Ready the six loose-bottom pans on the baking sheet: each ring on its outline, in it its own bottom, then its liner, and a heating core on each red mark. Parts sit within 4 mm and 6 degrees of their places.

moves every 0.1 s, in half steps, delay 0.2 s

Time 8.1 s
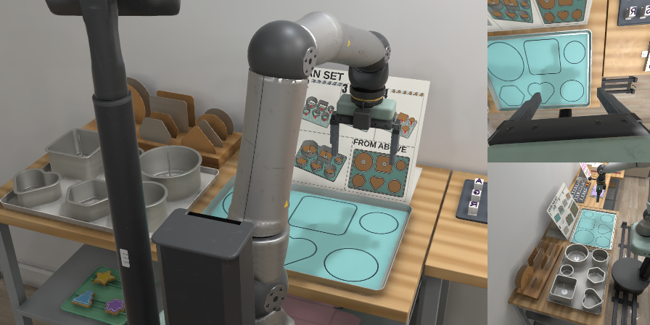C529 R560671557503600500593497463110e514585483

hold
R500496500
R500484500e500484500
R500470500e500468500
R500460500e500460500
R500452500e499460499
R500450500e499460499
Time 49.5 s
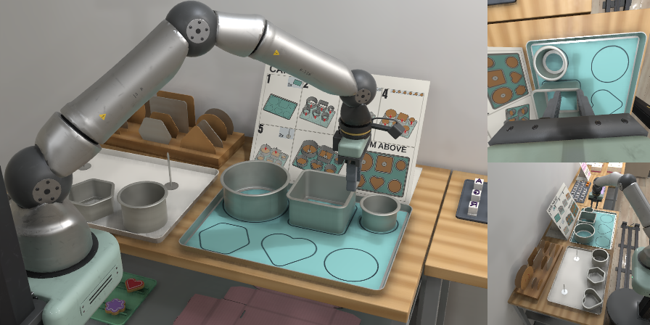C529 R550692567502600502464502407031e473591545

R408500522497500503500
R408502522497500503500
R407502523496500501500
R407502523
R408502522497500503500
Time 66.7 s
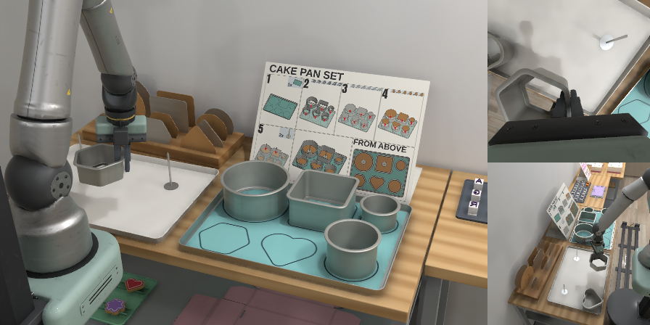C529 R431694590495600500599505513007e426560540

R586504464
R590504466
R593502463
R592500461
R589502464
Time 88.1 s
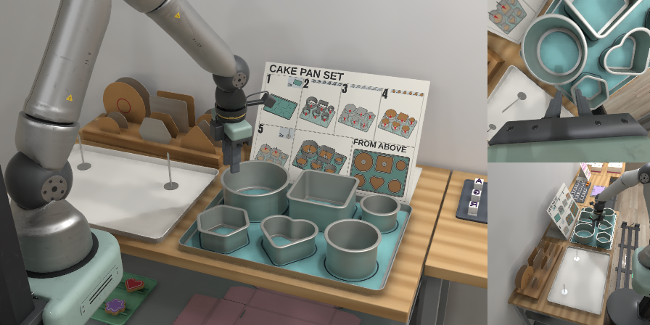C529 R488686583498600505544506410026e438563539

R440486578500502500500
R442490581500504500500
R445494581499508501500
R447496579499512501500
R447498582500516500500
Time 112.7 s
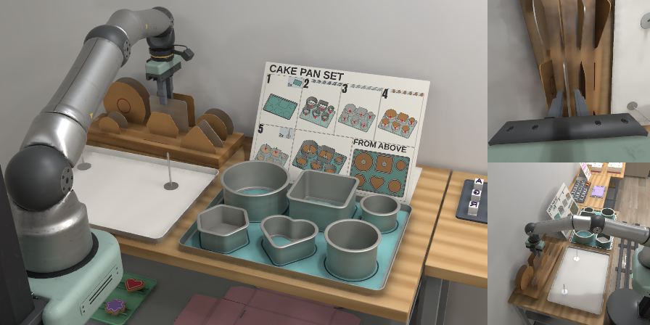C529 R444693685499600498457498410020e426621597

R501502501500500500492
R501502504500500500480
hold
R501500501
hold
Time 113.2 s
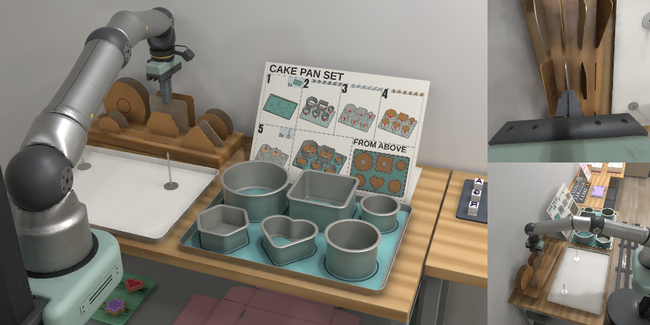C529 R444693686499600498457498410001e426622598

hold
hold
R500490500
R500482500
R500476500
R499474499
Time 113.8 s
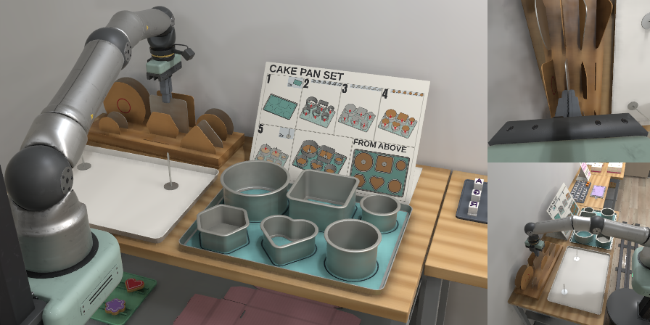C529 R444691686499600498457498410001e426621598

R500472497501500499500
R500470497
R499458496506500497500
R497446492510500496500
R497434489510500496500
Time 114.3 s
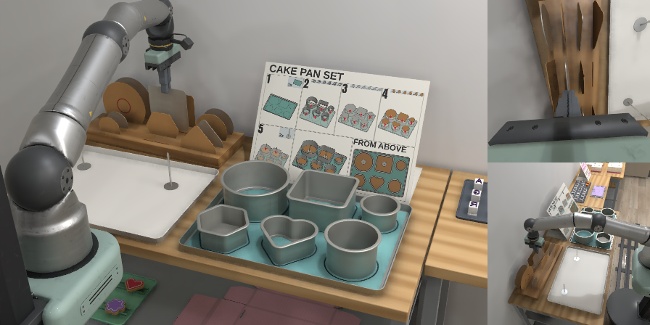C529 R444683685500600500457500410001e425614595

R499434490508500494500e497438469
R500440480506496494500
R503446463503492494500
R508466443494484494500
R515486428486476494500
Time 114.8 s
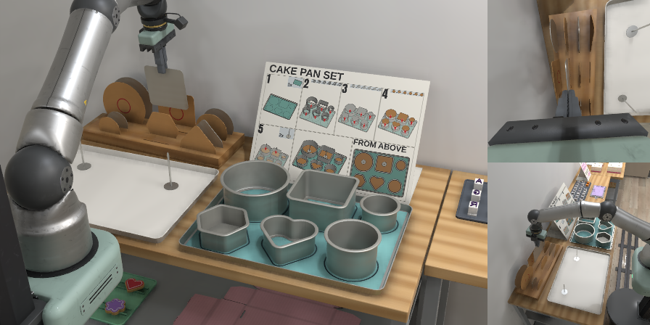C529 R444665678506600507462509408001e423595586

R519496418482472493500
R521498416480472492500
R524498414480472492500
R528498415479472493500
R536496421479472493500
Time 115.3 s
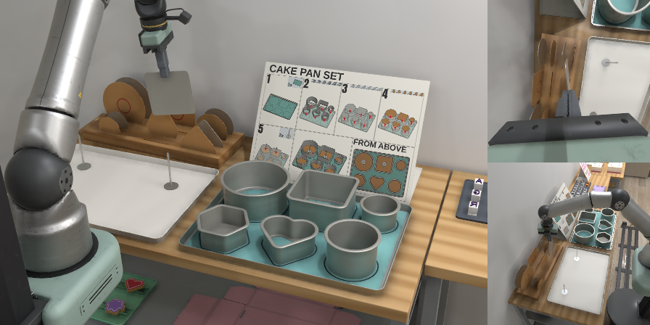C529 R449664658513599494485496401001e423581574

R542498429479472493500
R551500432479472493500
R559502435479472493500
R566506439482472493500
R570510443482472493500
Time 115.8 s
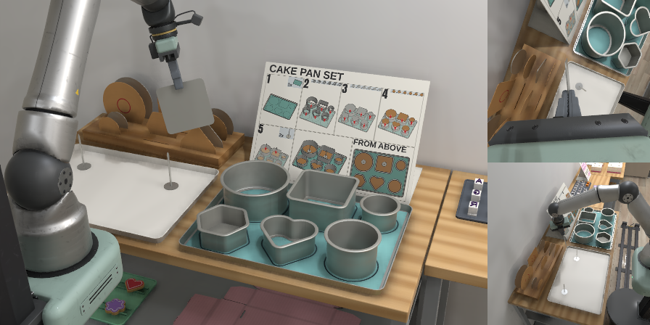C529 R462664637523595480511477403001e425575567

R572510444480472492500
R575510447480474492500
R572510444480474492500
R570508440479472493500e520496483
R569506442479472493500
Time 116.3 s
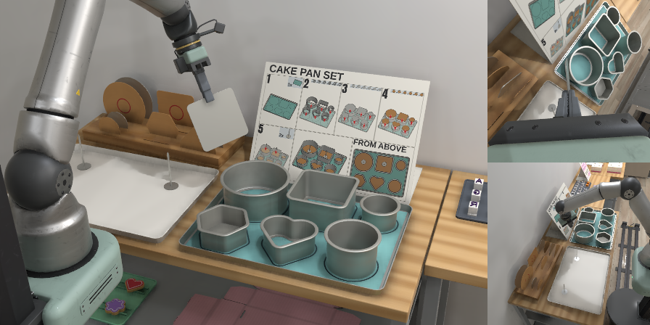C529 R482667622536588470533458415001e429574563

R573506443482472493500
R575506444482472493500
R575506447480472492500
R573508449480472492500
R569510450480472492500
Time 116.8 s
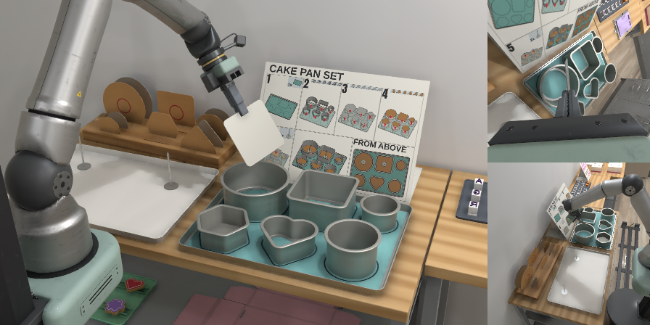C529 R505669605552578466552439440001e434573559

R570508449482472493500
R570508452482474493500
R563508456484478493500
R554510463486480494500
R545512469490484496500
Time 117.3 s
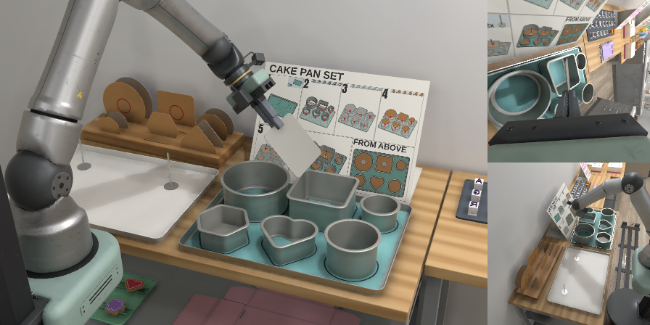C529 R524672592565569469559428465001e438573557

R538516473493488496500
R534520480494492497500
R531524486496494499500
R528528489
R523530491e523518508
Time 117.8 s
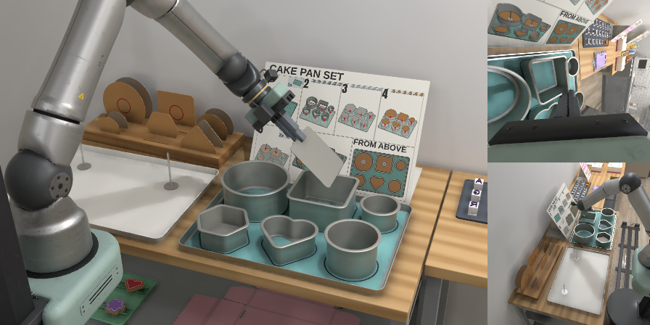C529 R534677586570566471561425475001e443576559

R516524493
R510516496
R506508497
hold
hold
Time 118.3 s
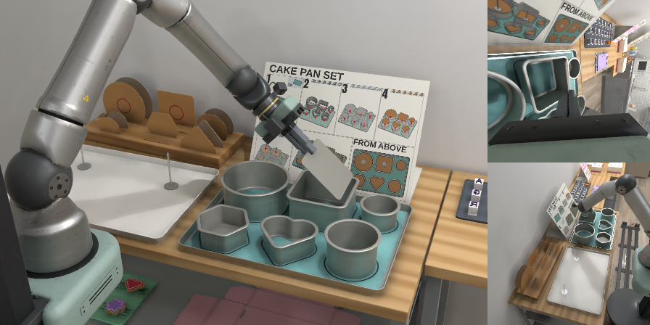C529 R537683584570566471561424475001e447579561

hold
hold
R501506499500502497500
R503514497
R503522500
R500526500
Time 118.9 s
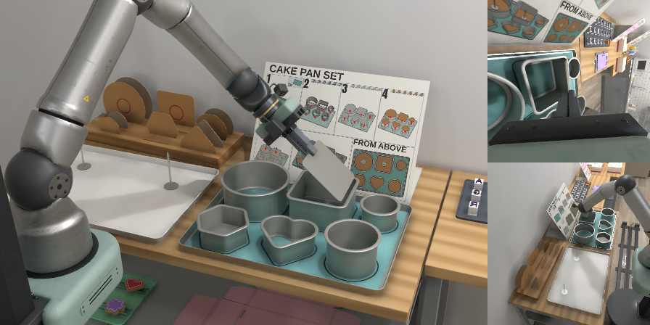C529 R538685584570565470559424474001e447580562

R499528504
R499530504
R500530500
R501528499
R501528499
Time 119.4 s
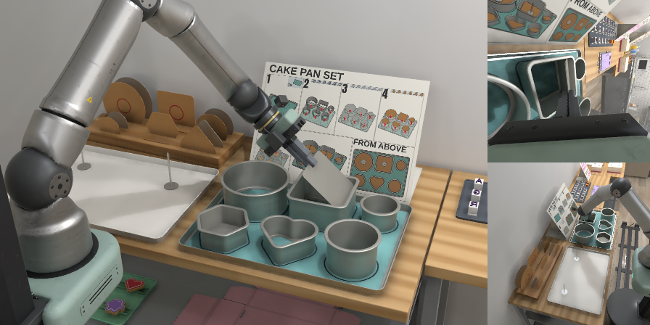C529 R537693584570565470559424474001e449585566

R503528500
R503528500
R501528499
R500524500
R500518500
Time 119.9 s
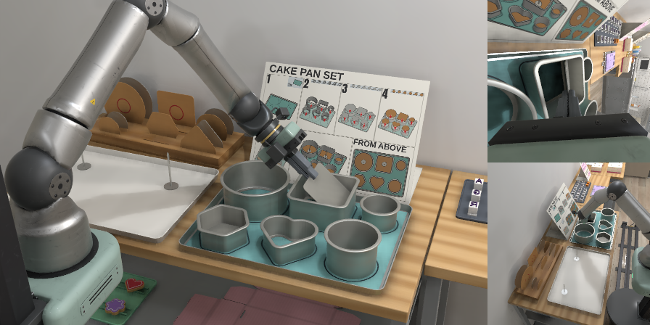C529 R538701584570565470559424474001e451590570

R500510500
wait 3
R500500500
R499502501
hold
R500500500
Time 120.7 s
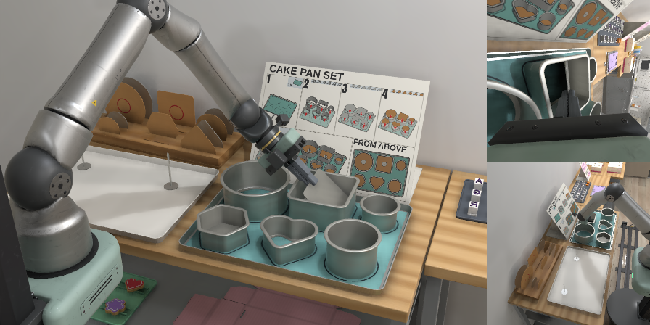C529 R538703584570565470559424474001e451592571

hold
hold
R500500500500500500515
R500500500500500500508
hold
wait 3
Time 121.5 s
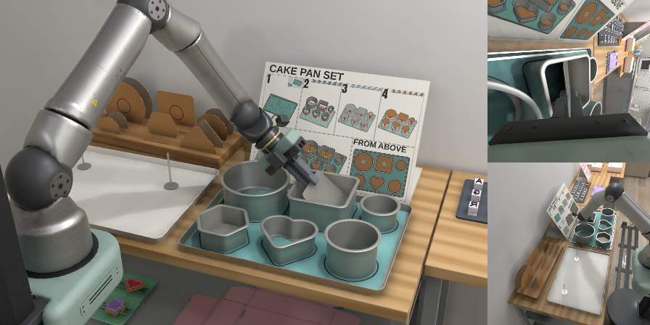C529 R538703584570565470560424474008e451592571

hold
R499500499501500504500
R497500500503500508503
R499500499507500516500
R497502500510500521504
R499502501509500523500
R497502503509500523500
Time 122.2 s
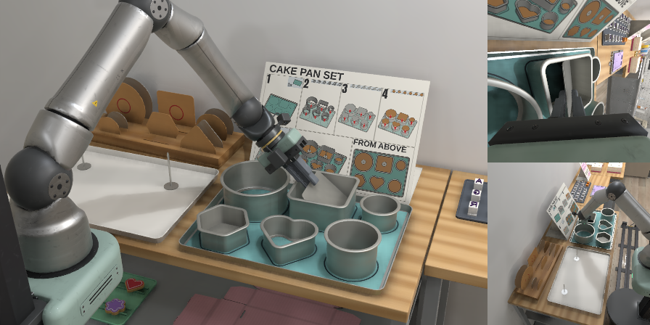C529 R537703584562573473567432471014e455589565

R496500501509500517500
R496494501507500513500
R492488506
R490484504
R487480504501500501500
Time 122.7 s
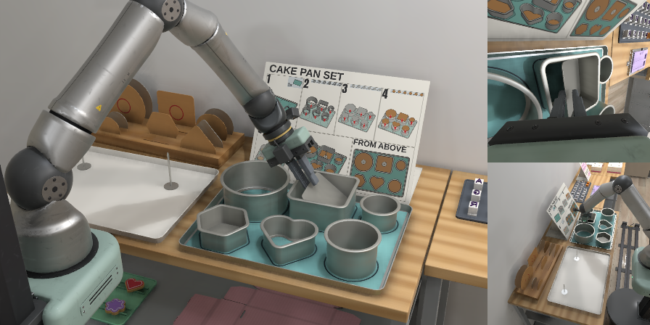C529 R536702585551583478576444467014e460586557

R489474506501500504504
R492466506503500508500
R493460507506500514504
R492458503507500516500
R492462500507500516500
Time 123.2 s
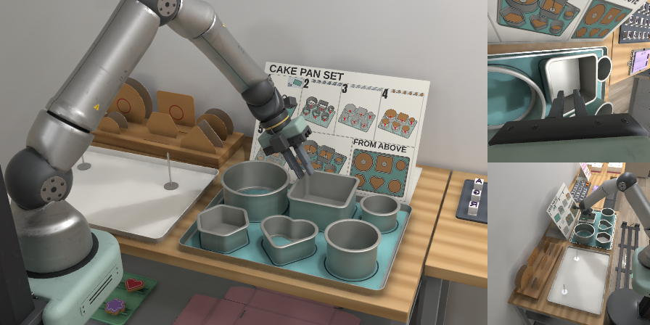C529 R533695587547586480579449466021e459581551

R494472500506500511500
R499480501503500508500
hold
R500498500501500501504
R500500500
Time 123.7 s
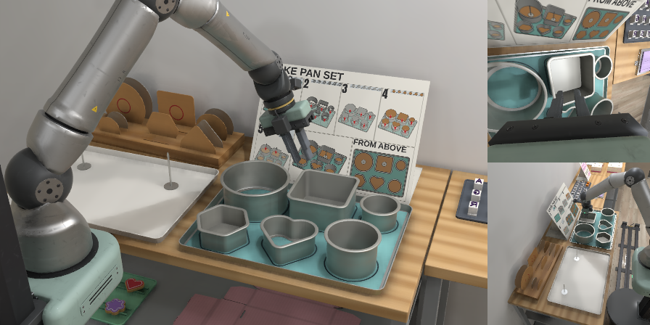C529 R532687587537591484584460464021e460578544

R500500500500500500497
hold
hold
hold
R490494504
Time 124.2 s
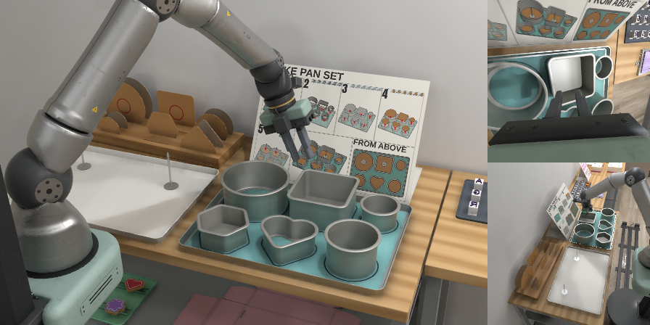C529 R532687587537592485584460464025e460578544

R479486510500502500500
R463478520501506501500
R453478530504512501500
R448486541504522501500e483496514
R451494550506530503500
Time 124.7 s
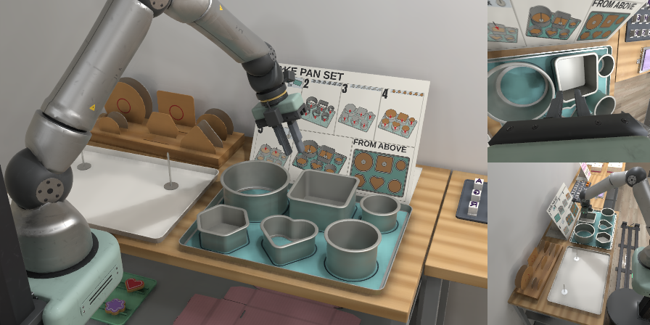C529 R523682592535592484581461457022e455575545

R456500550508534503500
R458500548510532504500
R459502544510532504500
R461504545507534504500
R461500548507532504500
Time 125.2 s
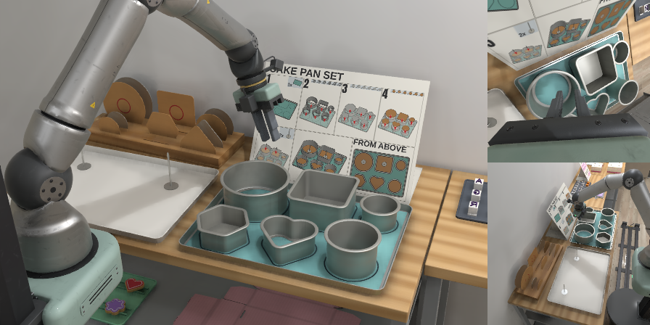C529 R511682606527595482565468431022e453577552

R461498551508532503500
R461500548508532503500
R459502550508532503500
R461502551508532503500
R461500551510532504503
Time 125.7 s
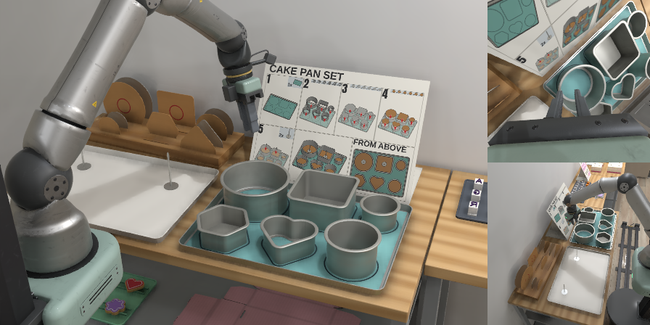C529 R501682618519596482543475413022e450580559

R459498553510532504500
R459498553508532503496
R458500551508532503500
R458500548508534503500
R458500548508534503500
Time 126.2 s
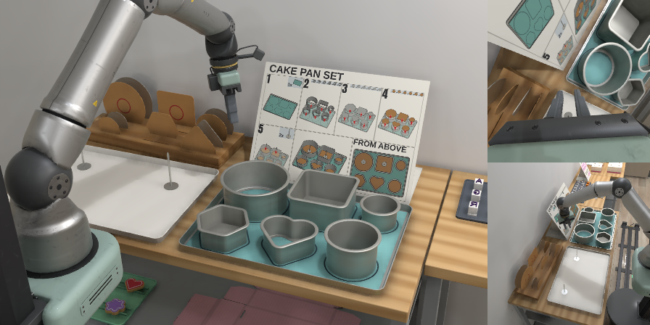C529 R489682632511598485514484402021e447584566

R458502551510532504500e493514518
R459500550510532504500
R459500547508532503503
R458500548508532503500
R461502551508532503496
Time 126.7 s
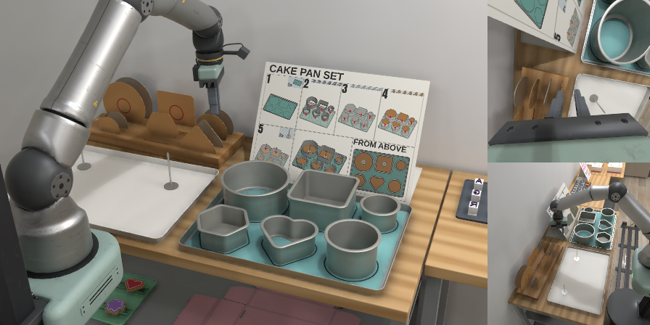C529 R478682646504600491482492402024e443588572

R466512554508530503500
R471526555508528503500
R485540544506518503500
R502548527
R509546517500502500500
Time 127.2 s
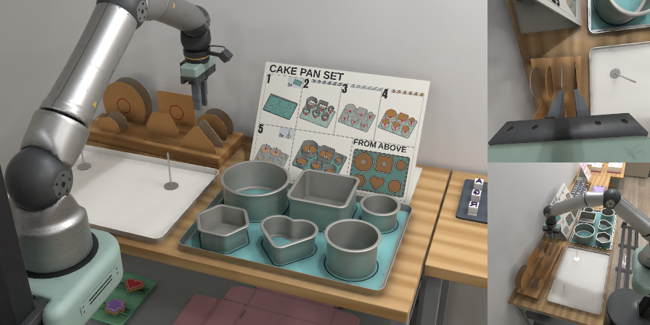C529 R469687659499600497457497410020e440595580

R506538511
R503534506
R503528503
R501522501
R500516500
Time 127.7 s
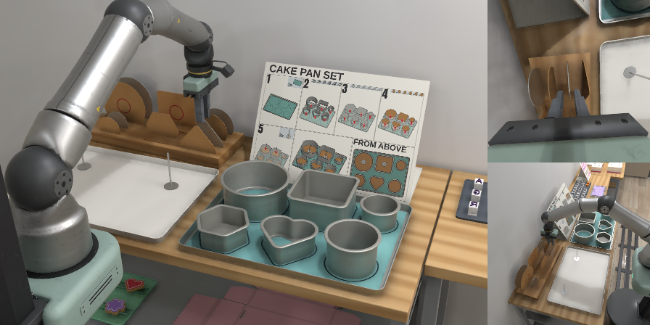C529 R471698662499600497457497410020e441603585

R501510499
hold
hold
hold
R499500499500500500492
R499500499500500500480
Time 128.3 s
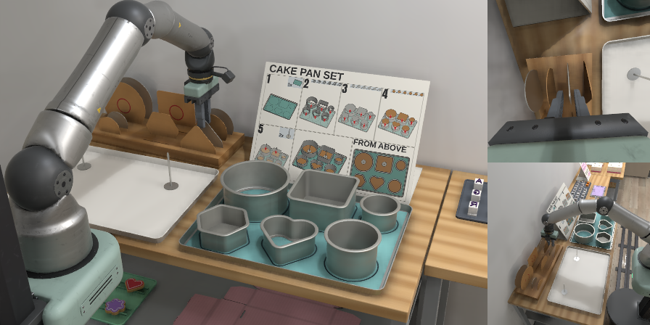C529 R471700662499600497457497410020e442604585

hold
R500500500
hold
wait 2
R500490500
R501480499
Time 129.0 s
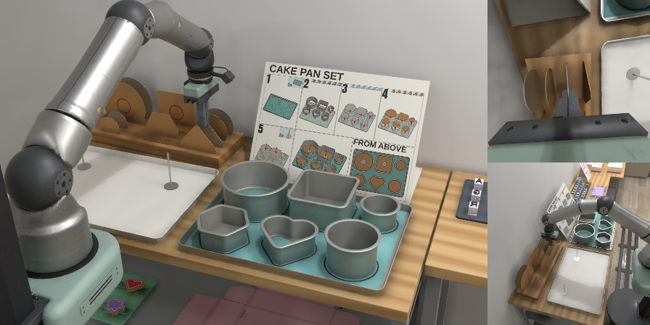C529 R471700662499600497457497410001e442604585

R500474500
R500476503
R499474501
R499470501
R499456499
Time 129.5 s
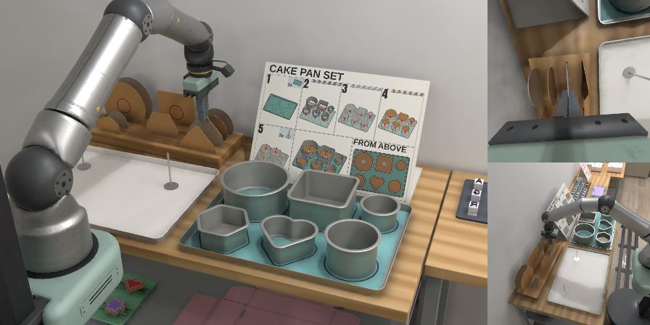C529 R471695662499600497457497410001e441601584

R501444499
R501438499e503478483
R501440499500498500500
R506446489497492500500
R506456477496482501500
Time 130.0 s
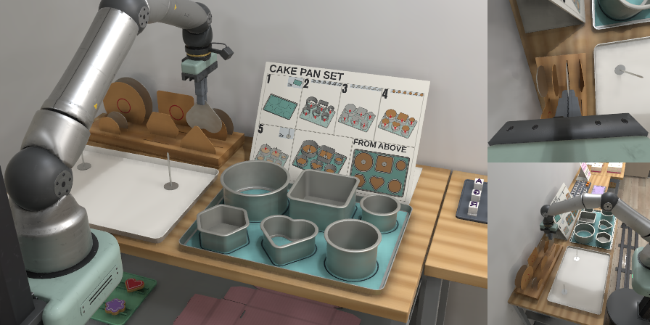C529 R471680662499600498457497410001e440595580

R508474466493474501500
R513486459492470500500
R513494459489468500500
R513496456489466500500
R513498456489466500500
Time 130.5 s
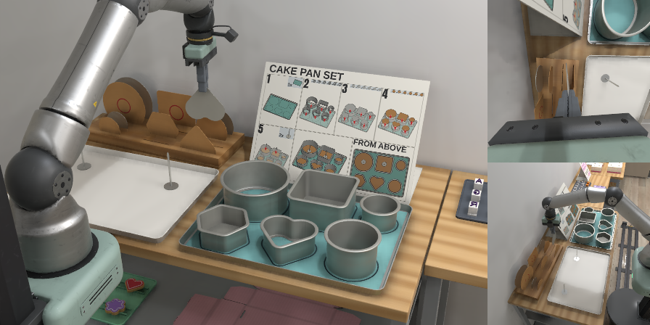C529 R473672652500600490480491402001e441590575

R511496458490466501500
R513496459492466500500
R514496455490468499500
R517496452489468497500
R520498452489466497500
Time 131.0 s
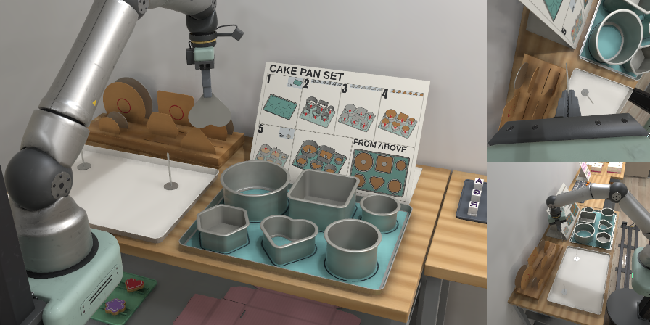C529 R477671640505598482513482403001e442584569

R522498455492466497500
R522498455493468496500
R525500455491468494500
R529500453491466494500
R531502452491466494500
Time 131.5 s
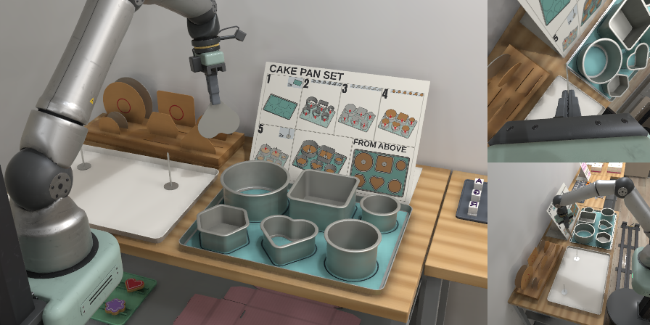C529 R483671628516596477542473414001e442578563

R531502452493468493500
R531502452494468492500
R531502449493466490500
R534502446493466490500
R534504449493468493500
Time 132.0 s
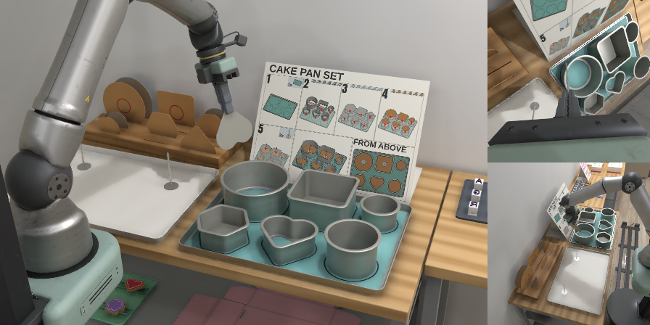C529 R491671615529593478563464431001e441572554

R534504449493468493500
R529504453494470492500e498482465
R517502472497482494500
hold
R499500501
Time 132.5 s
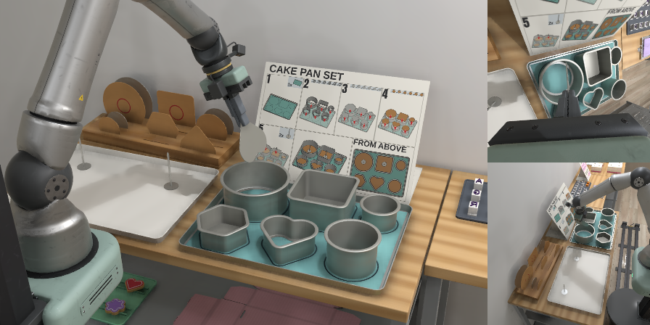C529 R499672602541589483577456455001e440567546

R499500501500500500500
R501500496499498499500
R515502479497486497500
R528504457496472493500
R531504449496468490500
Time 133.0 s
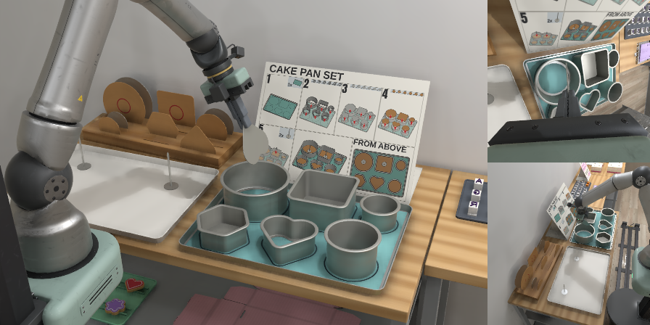C529 R501673600544589484579454460001e440567545

R528504452496466490500
R527506453497466492500
R525508452499468490500
R521508456499466490500
R515508459499466490500
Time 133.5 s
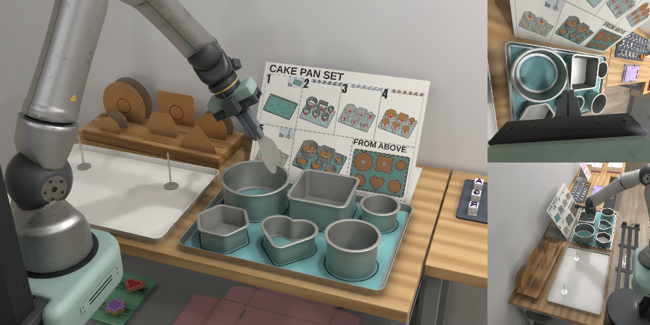C529 R508674587554584496583446485001e436562536

R515508459501468490500
R513510462503468492500
R508510469503472492500e498494482
R506508475501476493500
R507506476501476493500
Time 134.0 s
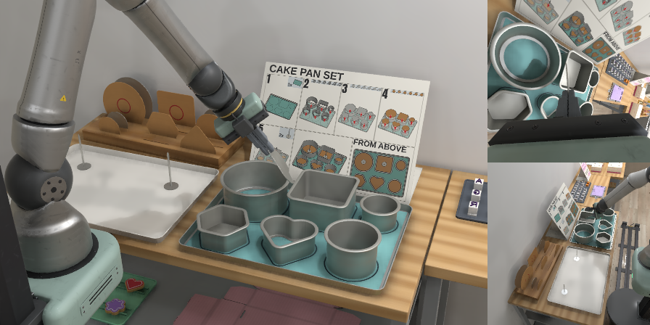C529 R512677576559579515579439511001e434560530

R507508476501476493500
R507510476503476494500
R507510479503476494500
R504508482503478494500e535506439
R501506484504480496500e538510431
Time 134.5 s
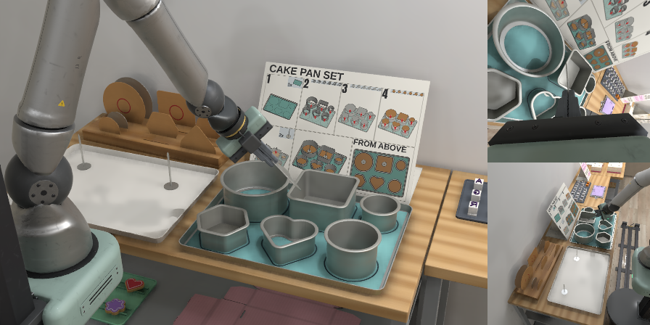C529 R514680569559575530571434526001e441560519

R501508484504482496500e542516421
R504506482503482494500e546526402
R504506479504478493500e547538381
R504506473507476493500e546550368
R504510473507472493500
